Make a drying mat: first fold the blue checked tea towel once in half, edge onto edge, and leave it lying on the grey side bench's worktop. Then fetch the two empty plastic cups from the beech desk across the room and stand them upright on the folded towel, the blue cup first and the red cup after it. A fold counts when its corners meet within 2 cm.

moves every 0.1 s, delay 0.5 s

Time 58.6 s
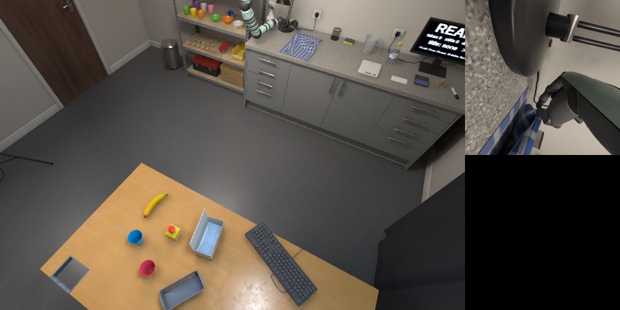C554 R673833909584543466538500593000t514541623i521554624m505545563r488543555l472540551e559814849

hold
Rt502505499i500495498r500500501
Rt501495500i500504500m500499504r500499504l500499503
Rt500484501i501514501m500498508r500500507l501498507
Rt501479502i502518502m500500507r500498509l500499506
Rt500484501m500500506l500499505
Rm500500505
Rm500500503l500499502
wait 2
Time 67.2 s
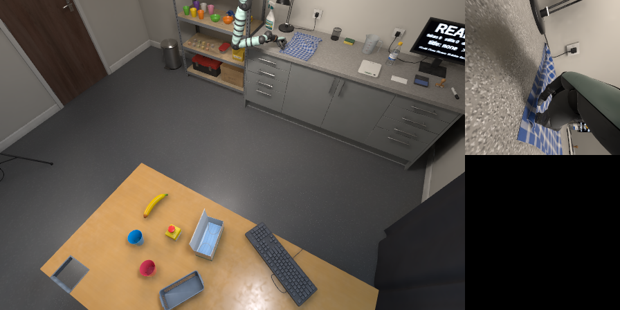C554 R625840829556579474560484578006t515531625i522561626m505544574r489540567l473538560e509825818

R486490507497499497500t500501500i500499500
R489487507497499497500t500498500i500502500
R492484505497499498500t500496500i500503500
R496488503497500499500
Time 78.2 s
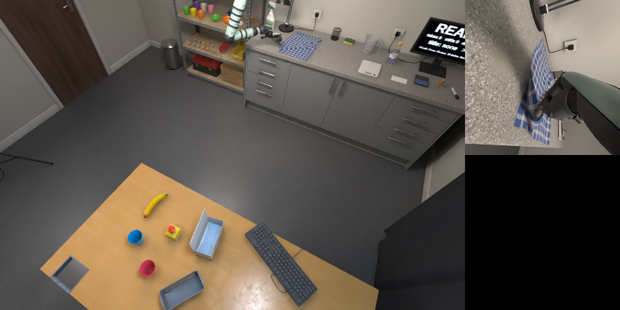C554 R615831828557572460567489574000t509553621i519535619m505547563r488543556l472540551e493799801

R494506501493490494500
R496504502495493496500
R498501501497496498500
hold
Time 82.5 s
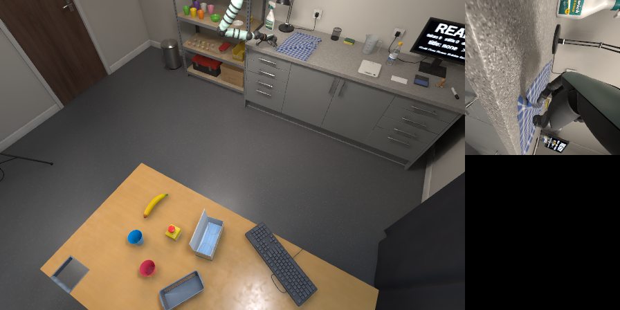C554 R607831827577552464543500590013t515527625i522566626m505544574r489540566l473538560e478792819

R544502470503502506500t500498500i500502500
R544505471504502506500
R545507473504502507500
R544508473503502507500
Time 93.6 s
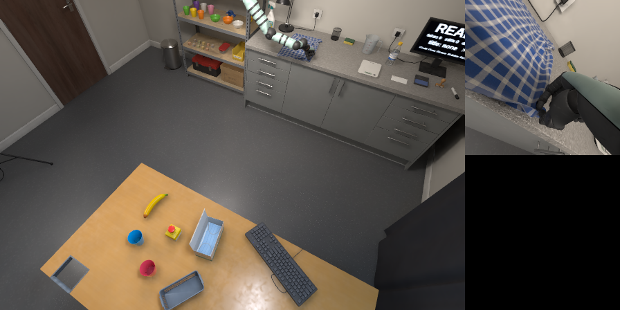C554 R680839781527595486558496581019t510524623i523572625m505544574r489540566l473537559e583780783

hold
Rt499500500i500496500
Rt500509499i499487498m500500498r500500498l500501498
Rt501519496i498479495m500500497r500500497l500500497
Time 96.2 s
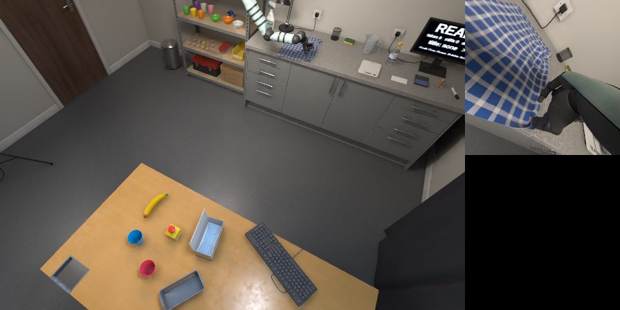C554 R673826788527595482558499581018t515524624i522570625m505544574r489540566l473537560e579785787

R489503551502500502500t500495500i500504500
R489504551502500502500t500498500i500502500
R490504550502500501500t500495500i500505500
R489503550502500501500t500498500i500502500
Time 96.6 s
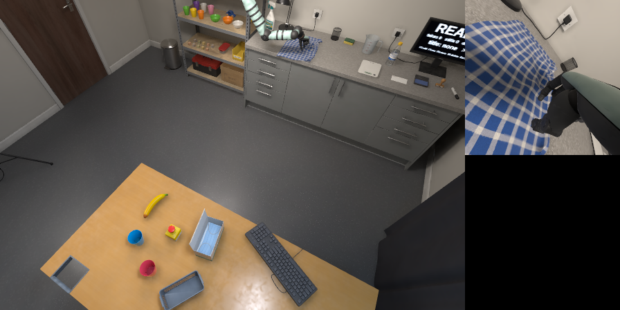C554 R668827810524596484558499581024t515519624i523574625m505544574r489540566l473537560e575791797

R489503550502500502500t500495500i500504500
R490503551502501502500t500498500i500502500
R490502550502501501500t500495500i500505500
R488503549502500501500t500498500i500502500
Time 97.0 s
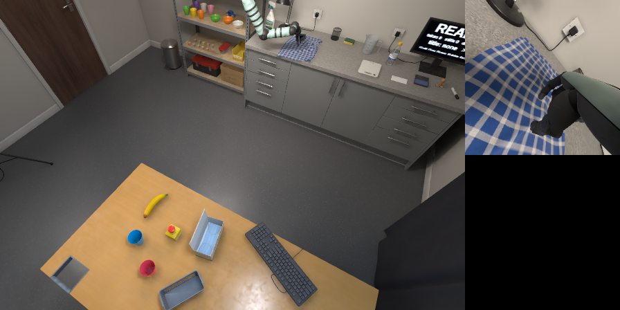C554 R663829833521597487558499581030t515515624i523578626m505544574r489540566l473537560e571794807

R490503546502500501500t500495500i500504500
R492502540502500501500t500498500i500502500
R493502529502500501500t501495500i501505500
R496501516t501493500i501507500
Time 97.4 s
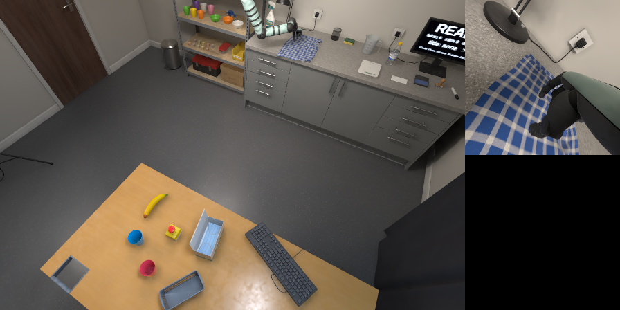C554 R658830855518598489559498581036t515511624i524582626m505544574r489540566l473537560e567797816

R499501506t500490500i501510500
Rt500491500i501508500
hold
hold
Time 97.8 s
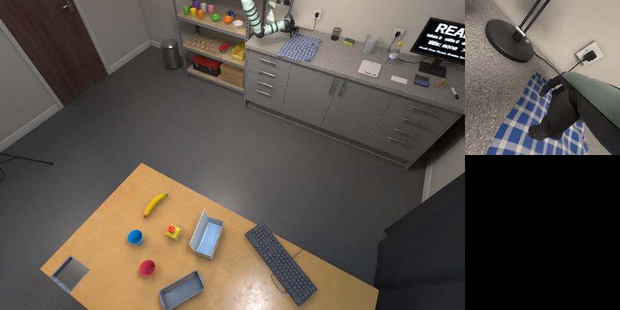C554 R653831876516598492559497580043t514507625i524586626m505544574r489540566l473537560e564798824

hold
R499505500
R499512501
R499515501500501500500
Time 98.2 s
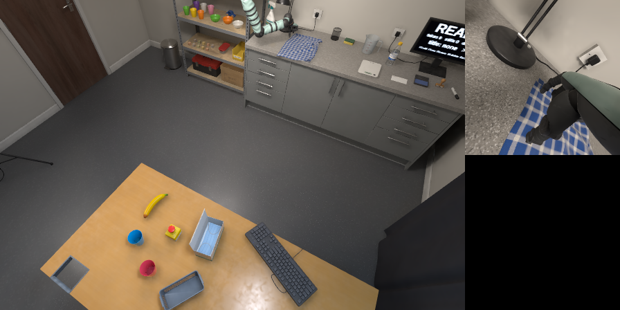C554 R652832880515599493560497580058t515497625i525596626m505544574r489540566l473537560e563798825

R499515500
R499514500500501500500
R499513500
R500508501
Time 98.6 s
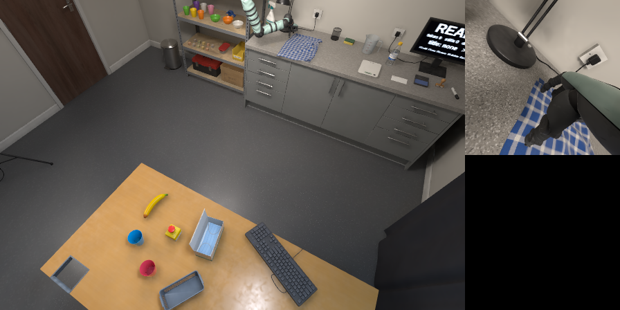C554 R652833880516599493560496580061t515495625i525597626m505544574r489540566l473537560e562798825

hold
hold
hold
hold
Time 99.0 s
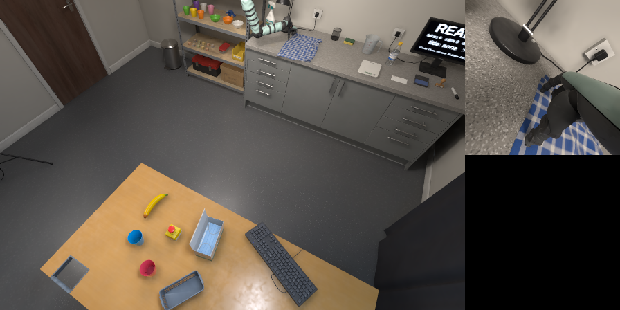C554 R652840880515599493561497579061t515495625i525597626m505544574r489540566l473537560e559799825

R500501500
R500502500
R499503500
R499504499t500501500
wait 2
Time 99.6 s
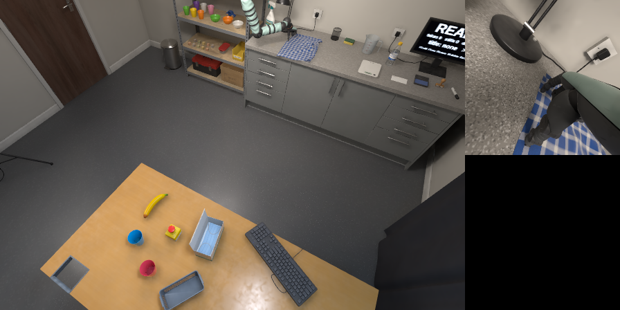C554 R652841880515599493561497579061t515495625i525597626m505544574r489540566l473537560e559800825

R500503500
R502503502
R504503505500499500500t501502500
R506503507500498500500
R506503507t501503501
R505503507501498500500t501503501i500501500
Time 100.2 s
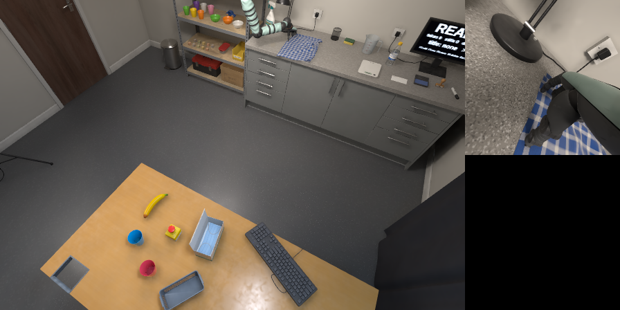C554 R652842880515599492561497579061t515494624i525598626m505544574r489540566l473537560e558800825

R504503507t501504501
R503503504500499500500
R500503501t501505501
hold
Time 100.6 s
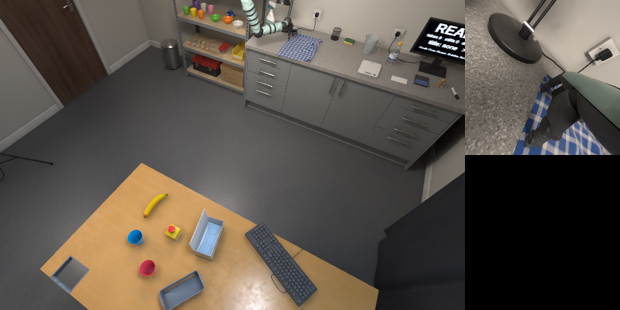C554 R654842882515599492560497580062t515494624i525597626m505544574r489540566l473537560e561799827

hold
hold
Rt501504501
R501503503
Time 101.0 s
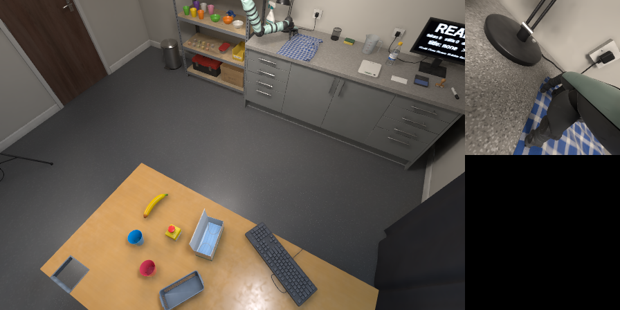C554 R656842885515599493558497581061t515494624i525597626m505544574r489540566l473537560e564797828

R503503506
R504502508
R504502507
R502503505
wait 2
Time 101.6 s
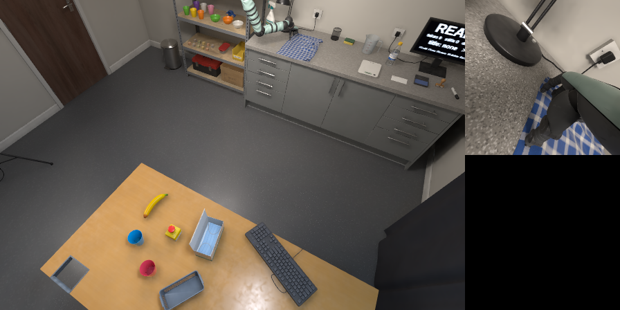C554 R656842886515599493558497581061t515495624i525598626m505544574r489540566l473537560e564797828

Rt502503501
R500499500500500500500i500499500
R499493499t501504501i500496501
R499486497t500512501i499487501m500500498r500501498l500501498
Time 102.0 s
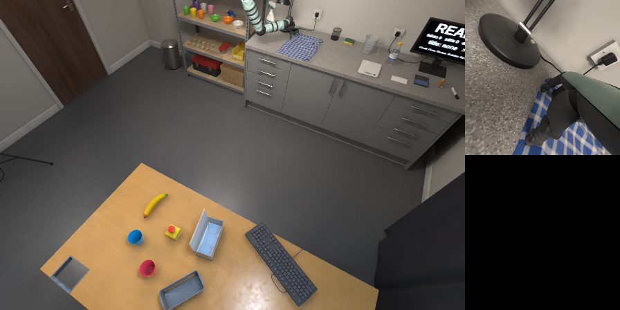C554 R658842888515599493558497581060t515495624i525598626m505544574r489540566l473537560e566796830

R495482489502505500500t500520501i499479501m500500497r500500497l500500497
R490482481504510500500t499495499i500504499m500500501r500500501l500500501
R484490475505513500500t500491498i501508498m500500502r500500502l500500502
R483497472505515501500t500493498i501507498r500500502
R481500472505516501500t500500499i500498499
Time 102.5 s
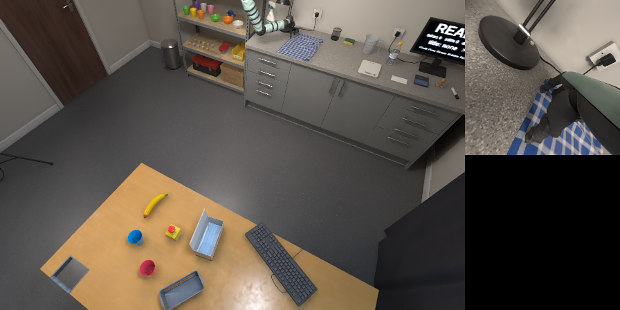C554 R657839888515599492558497581056t516499625i525595626m505544574r489540566l473537559e566796830

R482501471506517501500t500504500i500494500
R481501472506516501500t500505500i500494501
R482501471505516500500i500494500
R482501471505516500500t500504500i500495500
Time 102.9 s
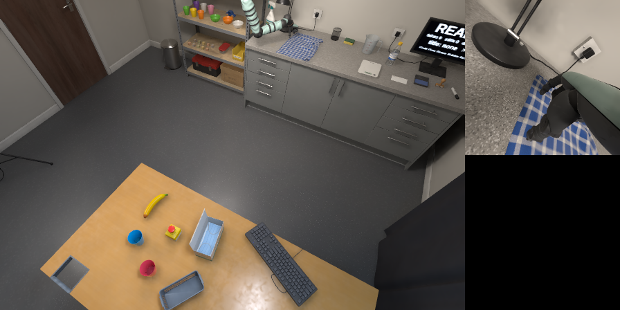C554 R653833879514599496570493571052t515500625i525592626m505544574r489540566l473538560e559799826

R482501472505517501500t500504500i500495500
R482501472505517501500i500496500
R482501472505516501500t500504500i500496500
R482501471505516500500t500506500i500496500
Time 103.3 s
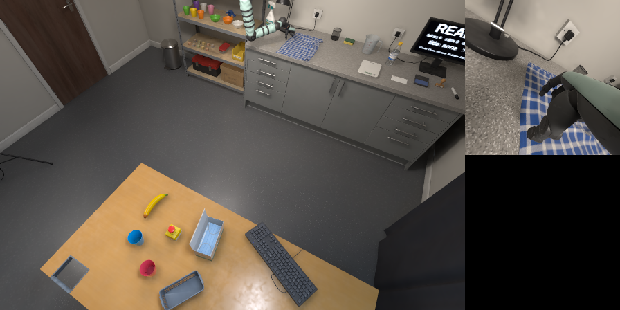C554 R644833867513599502586488550044t515505625i524585626m505544574r489540566l473538560e544804820

R483501471505516500500t500509500i500495500
R481501471505516501500t500504500i500498500
R482501471505516501500t500503499i500494499m500500499r500500499l500500499
R482501472505516501500t500499500i500499500m500499500r500500499l500499500
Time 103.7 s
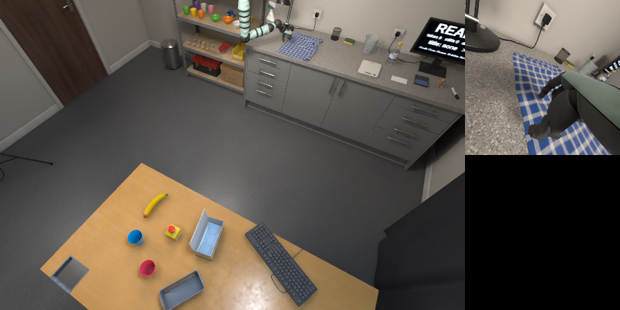C554 R636834854512599507596486526037t515509624i523579626m505544574r489540566l473538560e530806816

R482501471505517501500t500502500i500497500m500500501r500500501
R482501471505517501500t500504500i500497500m500500501r500500501
R482501472505516501500t500506500i500496500
R483502473504515500500t500508500i500496500l500501500
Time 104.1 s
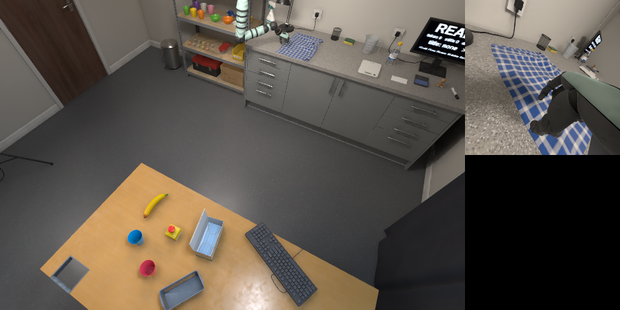C554 R628834842514598513599486500028t516516625i523575626m505544574r489540566l473538560e518805812

R484501475504514500500t500504500i500496500
R487501480503512501500t499504500i499496500
R491501486502508501500t499504500i499496500
R496501493501504500500i500498500
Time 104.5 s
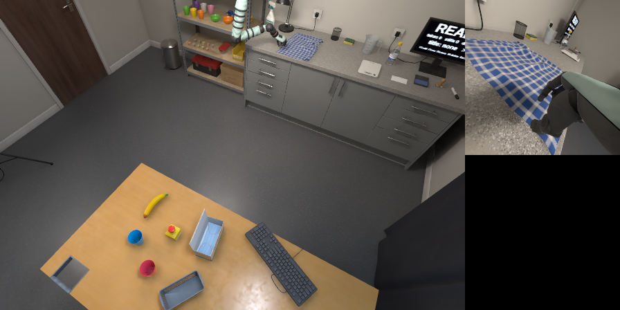C554 R620834829516597517596489474023t516519624i523571625m505543575r489540566l473537560e509804809

Ri500497499m500500499r500500499
Rt501510497i499490497m500500497r500500497l500500498
Rt501500500i500501500m500500499r500500499l500499500
R500501500t501506499i500497500l500500499
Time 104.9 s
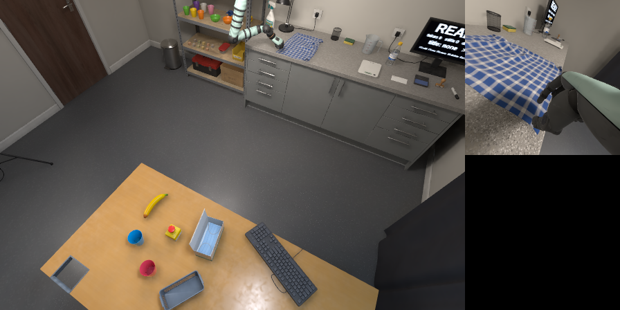C554 R614834819519596520589491455014t515525624i522566625m505543575r489540566l473538560e502802806

R497506499500500501500t500496501i501505502m500500502r500500502l500500501
R495513498m500500501r500500501
R496515498t499496501
R498514499
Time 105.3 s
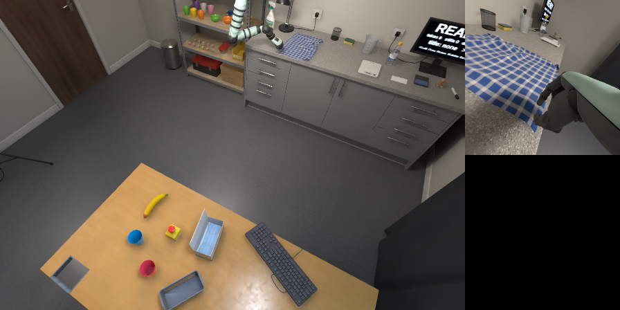C554 R613834818520596520588491453004t515532623i522559624m505543573r489540565l473538559e501802806

R499509500
hold
R500500500
hold
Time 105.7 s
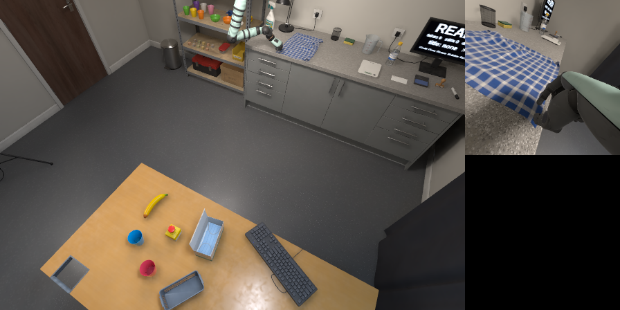C554 R612838817519596520588492453008t515530624i522563625m505543574r489540566l473538560e499801806

hold
R500501500
hold
hold
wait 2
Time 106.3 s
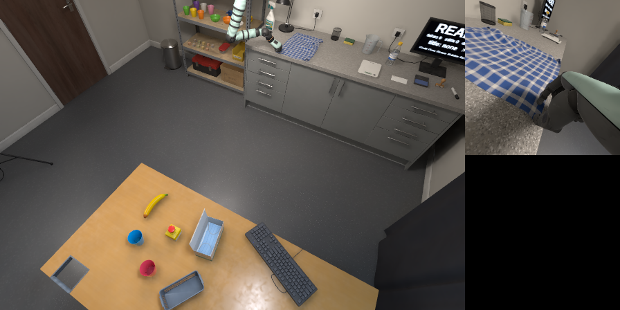C554 R612841817519596520588492453010t515529624i522563626m505543574r489540566l473538560e497801807

R502501499499500500500
R506501497
R510502496
R512501495
R512501495t500501500
R512501495
R511501495
R510502495
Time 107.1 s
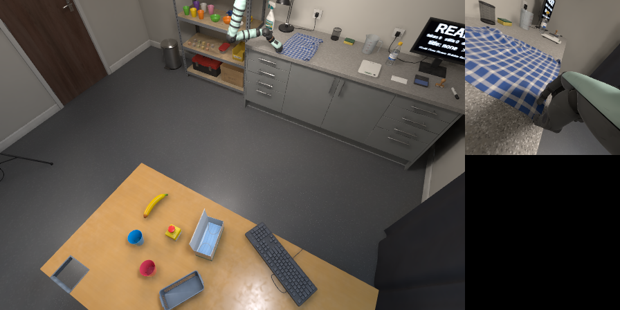C554 R614841817519596519588492453010t515528624i522563626m505543574r489540566l473538560e498801807

R508501497
R504501498
hold
Rt499501500
